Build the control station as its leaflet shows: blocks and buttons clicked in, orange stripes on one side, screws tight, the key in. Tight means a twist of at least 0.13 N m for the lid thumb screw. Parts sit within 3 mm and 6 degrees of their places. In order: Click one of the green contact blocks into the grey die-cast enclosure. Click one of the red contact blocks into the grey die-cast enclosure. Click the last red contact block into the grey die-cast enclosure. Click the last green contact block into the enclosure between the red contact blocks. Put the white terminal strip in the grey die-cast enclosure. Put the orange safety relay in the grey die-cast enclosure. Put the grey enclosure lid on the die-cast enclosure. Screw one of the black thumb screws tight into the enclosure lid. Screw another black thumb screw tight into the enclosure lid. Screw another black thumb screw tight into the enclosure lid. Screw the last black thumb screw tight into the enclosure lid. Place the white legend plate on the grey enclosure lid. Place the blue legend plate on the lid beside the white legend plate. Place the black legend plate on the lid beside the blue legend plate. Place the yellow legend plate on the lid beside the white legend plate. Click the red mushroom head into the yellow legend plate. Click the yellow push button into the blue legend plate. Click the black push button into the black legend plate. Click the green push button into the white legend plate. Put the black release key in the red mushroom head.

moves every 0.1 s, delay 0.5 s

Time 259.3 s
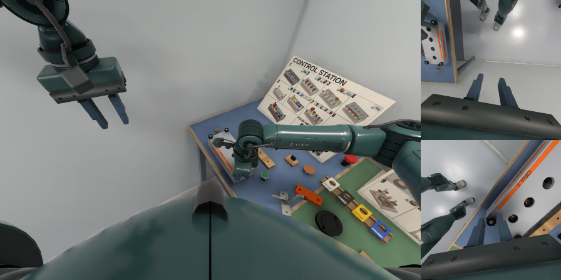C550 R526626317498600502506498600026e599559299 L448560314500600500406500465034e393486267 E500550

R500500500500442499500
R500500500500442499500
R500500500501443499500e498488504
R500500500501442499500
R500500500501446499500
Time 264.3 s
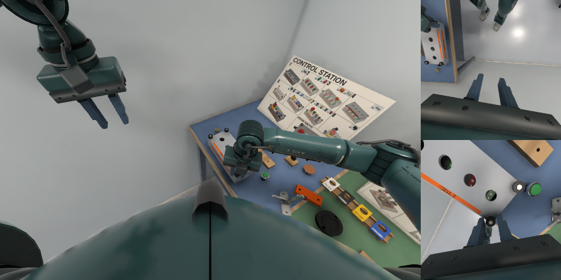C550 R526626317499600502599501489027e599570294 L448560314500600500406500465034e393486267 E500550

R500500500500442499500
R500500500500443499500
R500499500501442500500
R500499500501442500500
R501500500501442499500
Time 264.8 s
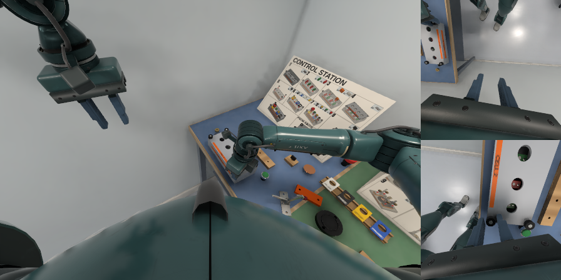C550 R526626317499600502556499583027e599563298 L448560314500600500406500465034e393486267 E500550

R500501500501442499500
R500500500500442499500e497486506
R500500500500442499500
R500500500501442499500
R500500500501442499500
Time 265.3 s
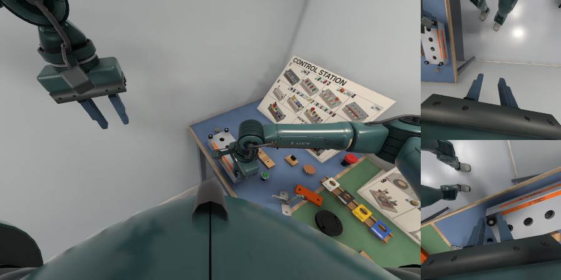C550 R526626317498600502454497589027e599557300 L448560314500600500406500465034e393486267 E500550

R500499500501442499500
R500499500501443499500
R500500500501447499500
R500500500500466499500
hold
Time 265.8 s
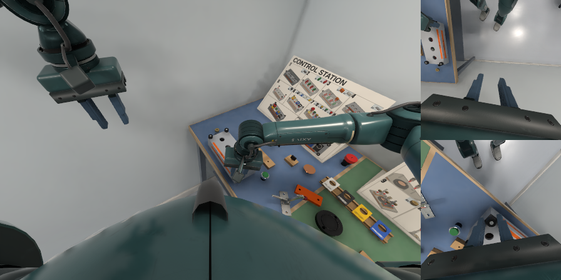C550 R526626316498600501400498501027e598551302 L448560314500600500406500465034e393486267 E500550

R500500500500498500500
hold
hold
R500500500500525500473
R500500500499549501500
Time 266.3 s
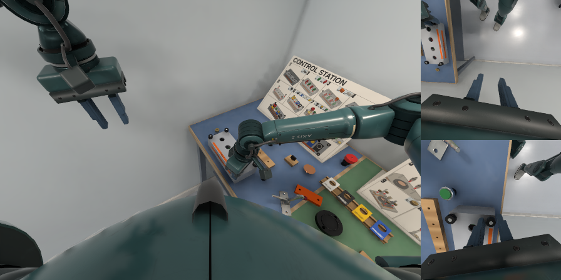C550 R527626316499600501432500426027e597547304 L448560314500600500406500465034e393486267 E500550

R500500500499557501500e503507497
R500500500499558501500
R500500500499558501500
R500500500499558501500
R501500500499558501500
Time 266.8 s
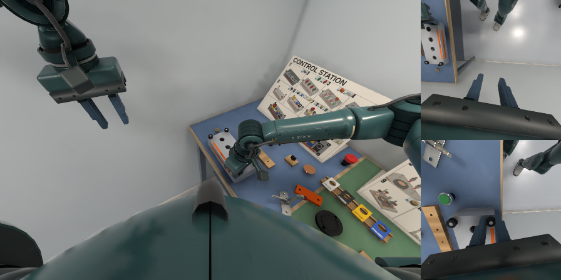C550 R526626316499600501417500444018e597547304 L448560314500600500406500465034e393486267 E500550

R501501500499558502500
R501501500500557502500
R501501500500558501500
R501501500500558501500e502509496
R501501500499559501500
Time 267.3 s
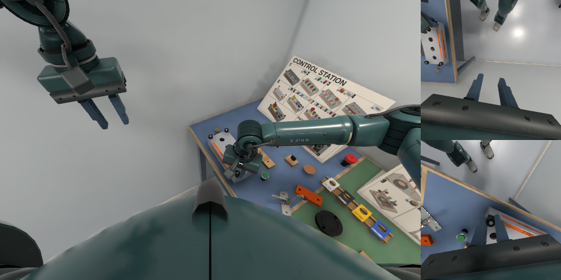C550 R526626316499600501412499547017e598553302 L448560314500600500406500465034e393486267 E500550

R501501500499559501500
R501501499500557501500
R501501499499558501500
R501501499499558501500
R501501499499558501500
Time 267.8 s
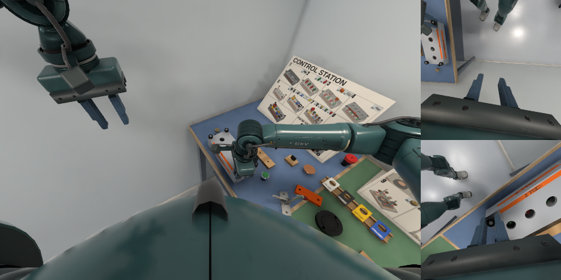C550 R525626317499600502500498600017e599558300 L448560314500600500406500465034e393486267 E500550

R501501499499558501500
R501501499499558502500e500510494
R501501499499557502500
R500501499499557502500
R500501499498558502500
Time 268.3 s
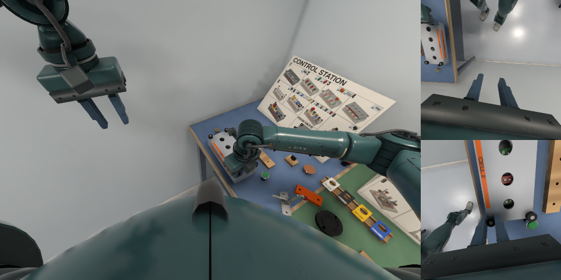C550 R526626318499600502588500547017e599565297 L448560314500600500406500465034e393486267 E500550

R500501499499558502500
R500501499499554501500
R499501499499533501500
R499501499500512501500
hold
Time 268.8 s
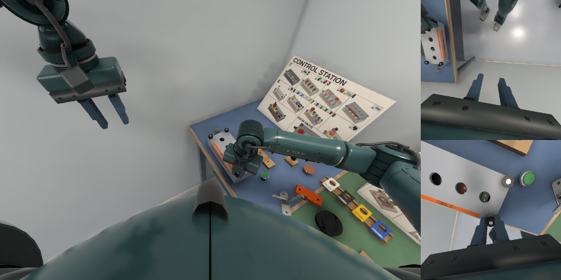C550 R527626318499600502583502445017e599571293 L448560314500600500406500465034e393486267 E500550

hold
R499501499500476500515
R499501499501452500509
R500500500501443500500
R500499501501442499500
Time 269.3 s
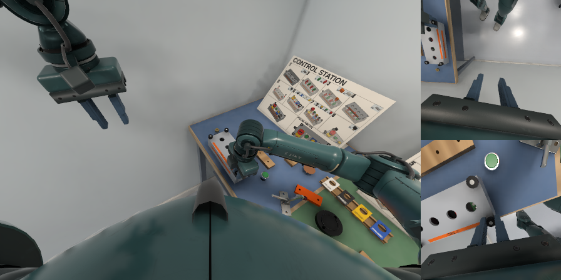C550 R527626317500600502534502406017e597577290 L448560314500600500406500465034e393486267 E500550

R500499501501442499500
R500500500501442499500e503484508
R500500500501442499500
R500500500500442499500
R500500500500442499500
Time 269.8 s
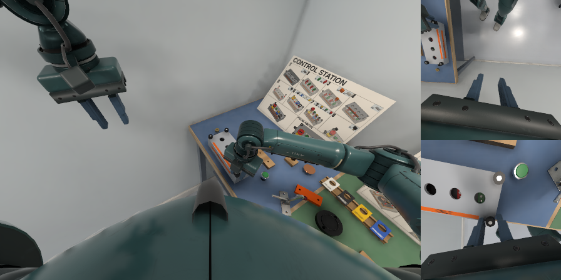C550 R527626317499600502585502448026e598573292 L448560314500600500406500465034e393486267 E500550

R500500500501442500500
R500500499501442500500
R500500500501442499500
R500500500501443499500
R500500500500442499500e498486506
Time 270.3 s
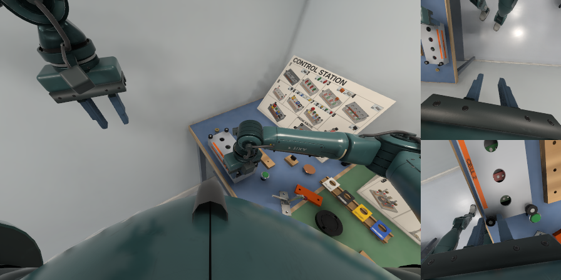C550 R526626317499600502586500551026e599566296 L448560314500600500406500465034e393486267 E500550

R500500500500442499500
R500500501501442499500
R500500500501443499500
R499500500501442499500
R499500500501442499500
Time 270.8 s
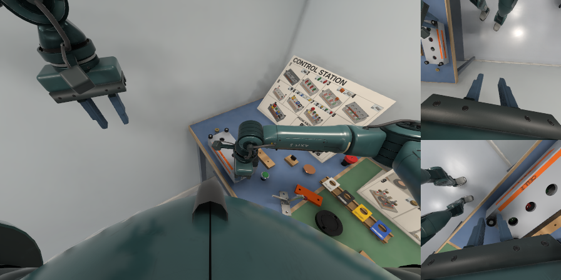C550 R526626317498600502496498600026e599560299 L448560314500600500406500465034e393486267 E500550

R500500500501442499500
R500499500500442499500
R501500500500443499500
R500500500501443499500e496487505
R500500500501446499500
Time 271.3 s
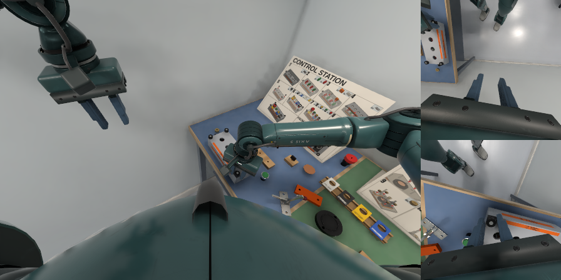C550 R526627316498600502410498543026e598554302 L448560314500600500406500465034e393486267 E500550

R500499500500466499500
R500500500500488500500
R500500500
R500500500500500500500
hold
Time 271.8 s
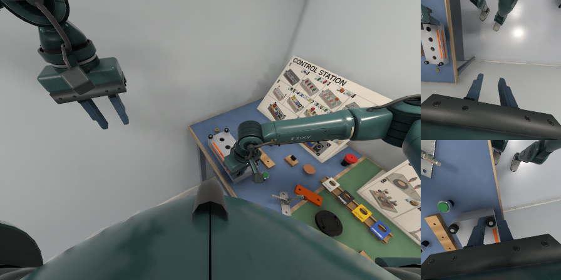C550 R526627316499600502419500441026e597548304 L448560314500600500406500465034e393486267 E500550

R500500500
R500500500500504500473
R500500500500524500500
R500499500499546501500
R500500500499556501500
R501500500499557501500
R501500500499557501500
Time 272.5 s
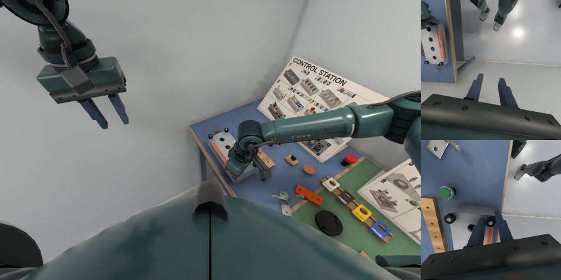C550 R526626316499600501433500426026e597546304 L448560314500600500406500465034e393486267 E500550

R501500500499557501500
R501500500499558502500
R500500500500558502500
R500500500500558501500e503508496
R500500500500558501500
